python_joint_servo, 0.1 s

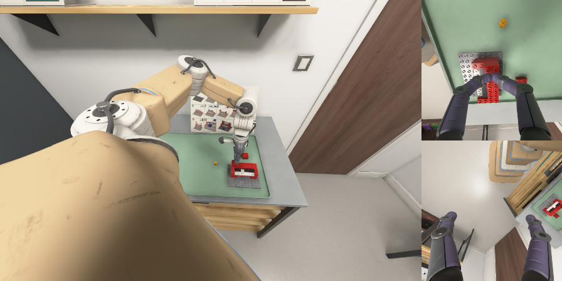R joints 149 27 -103 114 -84 54 84, 282 -200 456, 0 0 -100, 0 100 0, 126, tips 0 -74 146, 0 74 147. L joints 89 47 -110 97 -69 -4 13, 377 348 99, 0 0 -100, 60 80 0, 0, tips 0 8 145, 0 -6 145. Torso joints 600. Base. Head 58 46. Camera 60 69 651, 37 59 -72, 84 -54 0
right.servo_j([2.609, 0.469, -1.792, 1.986, -1.458, 0.941, 1.467])
right.gripper.move(0.126)
right.move_thumb(0.000, -0.074, 0.146)
right.move_index(0.000, 0.074, 0.147)
left.servo_j([1.554, 0.824, -1.925, 1.697, -1.201, -0.062, 0.223])
left.gripper.move(0.000)
left.move_thumb(0.000, 0.008, 0.145)
left.move_index(0.000, -0.006, 0.145)
torso.move(0.600)
base.move(0.000, 0.000, 0.000)
head.move(1.006, 0.800)

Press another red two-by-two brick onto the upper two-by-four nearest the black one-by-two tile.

left.servo_j([1.534, 0.817, -1.928, 1.679, -1.183, -0.071, 0.212])
left.move_thumb(0.000, 0.011, 0.147)
left.move_index(0.000, -0.009, 0.147)
